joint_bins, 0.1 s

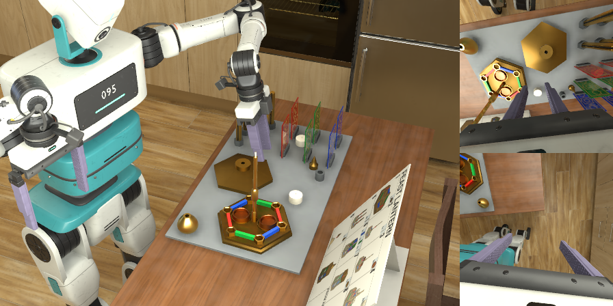R joints 118 71 -76 128 125 -115 66, 274 -291 1167, 0 0 -100, 0 -100 0, 128. L joints 102 59 -93 122 -92 90 -105, 429 252 1029, 20 4 -98, -23 97 -1, 46. Torso joints 404. Base. Camera 1096 -835 1997, -46 65 -61, 82 57 -1

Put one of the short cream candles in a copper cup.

128 128 128 128 128 128 128 255 129 137 130 125 130 130 117 89 128 128 128 128
